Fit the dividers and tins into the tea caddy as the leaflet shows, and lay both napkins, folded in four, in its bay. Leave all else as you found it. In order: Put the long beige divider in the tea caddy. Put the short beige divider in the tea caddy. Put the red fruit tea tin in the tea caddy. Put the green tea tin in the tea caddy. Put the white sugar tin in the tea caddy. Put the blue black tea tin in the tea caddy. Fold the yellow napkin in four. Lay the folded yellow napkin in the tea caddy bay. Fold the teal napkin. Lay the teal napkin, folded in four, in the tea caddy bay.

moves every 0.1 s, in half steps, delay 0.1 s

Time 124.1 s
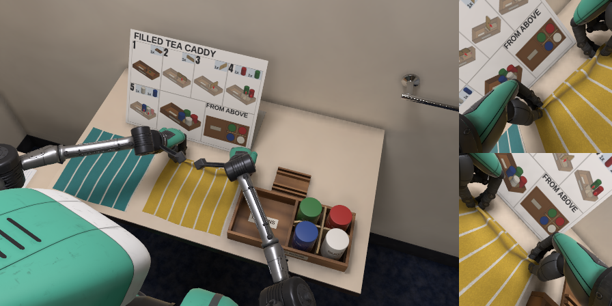C555 R507763416500600500509500600002t515536624i524553625m507553625r490540566l479539560e532727312 L463763430500600500451500413000t515463626i525448626m506448626r490460566l479461559e372698378

Rt500504500i500495499m500495500 L497508501t501491497m500503498
R503508499t500505500i499495499m500495500 Lt501487495i498505498m500505497r500500498l500500499
Rt500503499i499498499m499498499 Lt502483494i498507498m499506496r500500497l500500497
Rt501509497i498495498m499496497r500500499l500500499 L499506502r500500497
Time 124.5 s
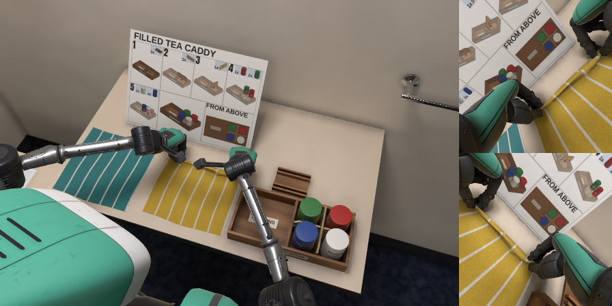C555 R507763416500600500509500600000t515537625i524550626m507550626r490540566l479539560e532727312 L463763430500600500451500413000t515462625i524450625m507450625r490460564l479461558e372698378

Rt501514496i498493498m499493497r500500497l500500497 Lm499506497r500500497l501500497
Rt501514496i498492498m499493497 Lr500500497
Rr500500497l501500497 Lr500500497l500499498
Rr500500497 Lr500500497l500500498
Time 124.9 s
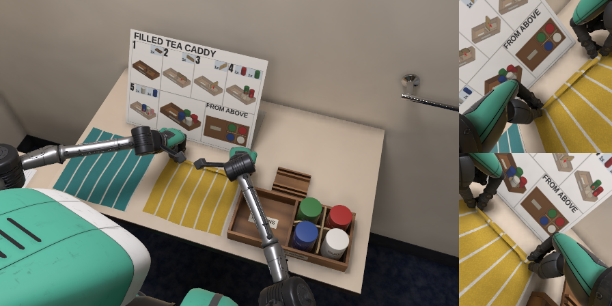C555 R506763416500600500509500600000t515537625i525549625m506550626r490540563l479539557e532727312 L463763430500600500451500413000t515461626i525451625m506450625r490460561l479460555e373698378

Rr500500497l501501498 Ll500500498
R503506499r500500497l500500498 L497504501r500499497l500499498
R501500496500500500500r500500497l500500498 L497498503500500500500
R502492494l500500498 L496488501t501484495l500499499
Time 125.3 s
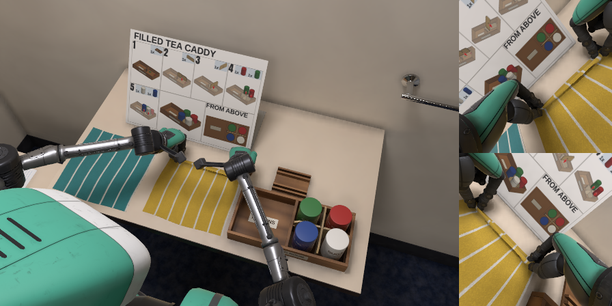C555 R506763416500600500509500600000t515537625i525548625m506550626r490540560l479540554e532727312 L463763430500600500451500413000t515461626i525451625m506450625r490459558l479460552e372698378

R503482491503500499500r500501498l500501498 L494478498503500499500r500499499l500499499
R502474488 L494474494
R500472487503500499500r500501499l500501499 L493476491503500499500r500499499
R500472487503500497500m500493497r500501499l500501499 L493476491503500499500r499499499
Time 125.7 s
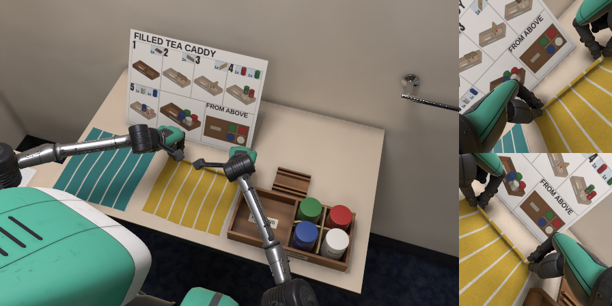C555 R506758414500600502509498600000t515537625i525548625m506549626r490541557l479541552e534727310 L462758429501600501451502413000t515461626i525451625m506450625r490458556l478458551e370697378

R501476485503500497500 L493478491504498499500r499498499
R501480485503502499500t501515495r499501499 L493480491
R500484487503502499500r499501499 L493484491503500499500
R500488489503500499500r500501499 L494488494
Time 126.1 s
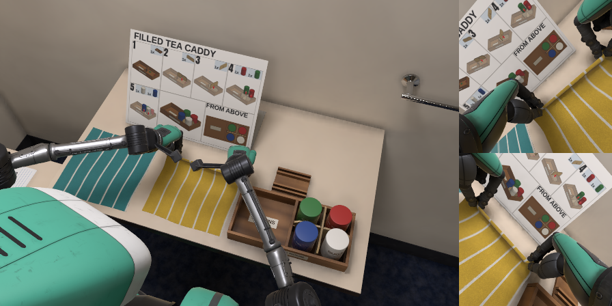C555 R506754411501600504510496599000t516537625i525549625m507549626r490542556l478542551e535727309 L461755427502600504451504413000t515461626i525450626m506450625r490457556l478458551e368696377

R502494494r500501499 L494496498502500501500
hold
hold
hold
R500494494 L495494496
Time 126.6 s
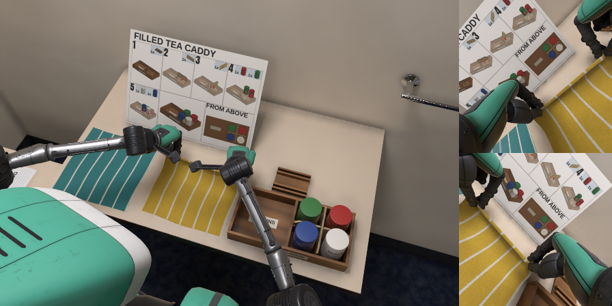C555 R505753410502600505509495599000t516537625i525549625m507549626r490543556l478542551e536727308 L461754426502600505451505413000t515461626i525450626m506450625r489457556l478458551e367696377

R498488489503500499500 L493488489503500499500
R497486484505500498500 L493484485504500499500
R494486481 L492484480504500499500
R494488476505500498500 L491484478506500500500
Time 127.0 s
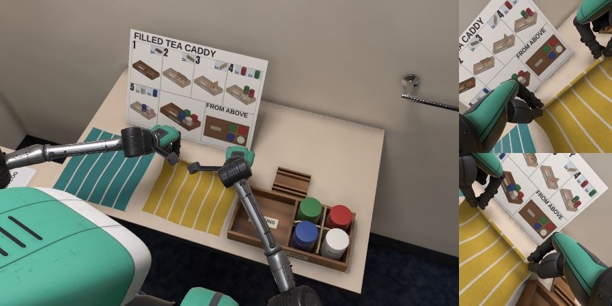C555 R504751408503600507509493599000t516537625i525548625m507549626r490543556l478542551e537728306 L460751424502600507451507413000t515461626i525450626m506450625r489457556l478458551e364695376

R492486474505500498500 L490488475507500498500
R492488469507500498500 L489492473507500498500
R491490465507500498500 L490494469507500498500e479496493
R488492462507500498500 L486496467507500498500
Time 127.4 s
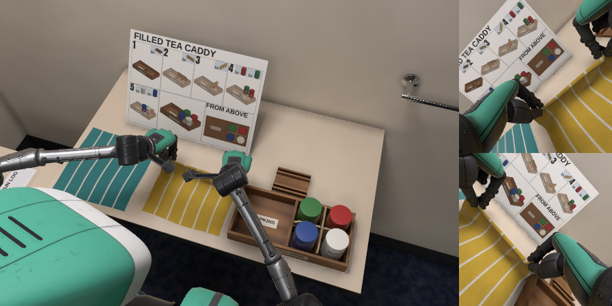C555 R502749404504599511509489599000t516537625i525548625m507549626r490543556l478542551e538728302 L459749419504599511451511413000t515461626i525451626m506450625r489457556l478458551e361695375

R486492461508500496500 L485496465508500496500
R486496461508500496500 L484500462510500497500
R486500461508500496500 L484500462509500499500
R486504461510500497500 L483504460507500498500
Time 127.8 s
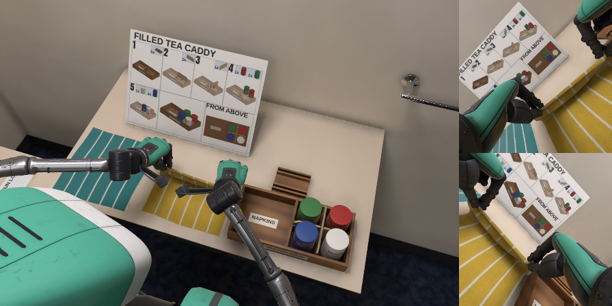C555 R499747395506598518509482598000t516537625i525548625m507549626r490543556l478542551e540730293 L456748411506598518451519415000t515461626i525450626m506450625r489457556l478458551e355696372

R487506459510500497500 L483506460507500498500
R486510461508500496500 L485510460510500497500
R486514463507500498500e508500467 L486512463510500497500
R487518466507500498500 L487516466507500498500e487506489
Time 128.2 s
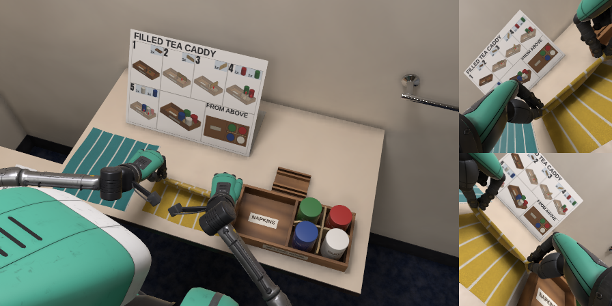C555 R497749388508597523508476597000t516537625i525548625m507549626r490543556l478542551e541731287 L453749404508597523452524416000t515461626i525451626m506450625r489457556l478458551e352697369

R488518468508500496500 L488518468507500498500
R489520471508500496500 L489520473507500498500
R491524473507500498500 L489524473507500498500
R492524476505500498500 L489522477507500498500
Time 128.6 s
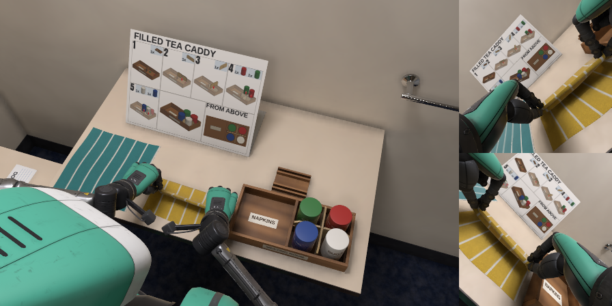C555 R494752381510595529508470595000t516537625i525548625m507549626r490543556l478542551e542731279 L450753397509595529452530417000t515461626i525451626m506450625r489457556l478458551e349700367

R494524476505500498500 L490522480505500498500
R496522482505500498500 L493522483504500499500
R497522484505500498500 L495522485504500499500
R498520487504500499500 L496520488504500499500
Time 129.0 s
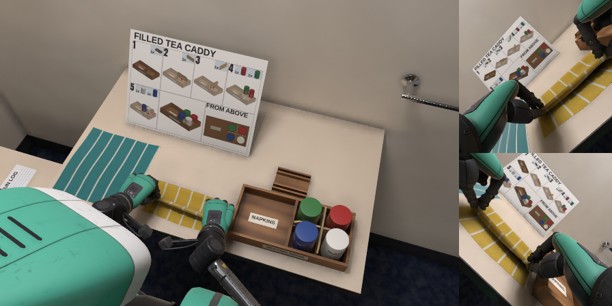C555 R492758376511594534508466594000t516537625i525548625m507549626r490543556l478542551e541731272 L449758393511594533453534419000t515461626i525451626m506450625r489457556l478458551e348703364

R498518489503500499500 L495516490504500499500
L498508495
hold
R502500501
